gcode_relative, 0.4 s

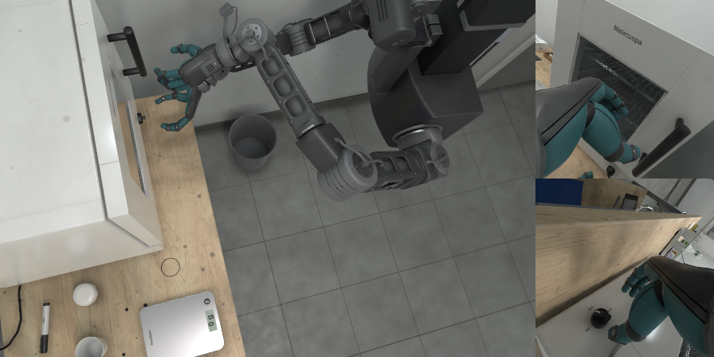R 724 -62 991, 99 8 -15, -14 90 -41, 60, tips 15 10 124, 21 84 126, 4 84 125, -12 85 122. L 670 -35 1333, 68 -50 -54, -58 -81 1, 52, tips 15 -13 124, 21 -80 125, 4 -81 125, -12 -81 121. Base. Camera 608 504 2235, -14 -25 -96, -98 15 10

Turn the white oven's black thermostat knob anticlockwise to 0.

T1 G91 G1 X43.0 Y-1.1 Z-14.8 A3.8 B-5.8 C0.4 S59.8
T2 G91 G1 X31.9 Y-33.8 Z-7.5 A0.1 B-0.2 C-0.2 S51.8
